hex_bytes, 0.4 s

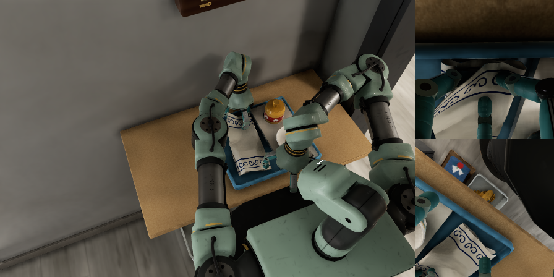R 189 891 445, 1 100 -1, -87 0 -50, 118, tips 0 -67 147, 58 33 147, -58 33 147. L 70 982 707, 7 98 -20, 65 10 75, 31, tips 0 24 145, 20 -11 145, -21 -12 146. Base. Camera 1006, -4 84 54, 100 5 0

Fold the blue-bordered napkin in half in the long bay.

8008008008008008002AD8008008008008008008008008008017B87F880080080098C8008808088717B780A7BC7DD7FC800800800
